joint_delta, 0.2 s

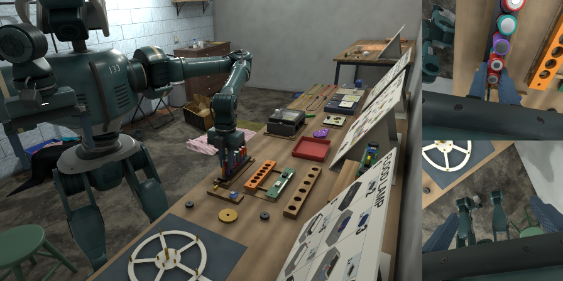R joints -37 142 57 112 -52 81 -121, 379 -161 1082, 0 0 -100, 0 -100 0, 110. L joints 91 71 -105 126 -97 79 -15, 352 287 859, 0 0 -100, 94 34 0, 17. Torso joints 354. Base. Camera 969 -195 1328, -74 51 -44, 59 80 -6

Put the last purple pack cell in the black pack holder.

L499500499500498499501515 B500500500
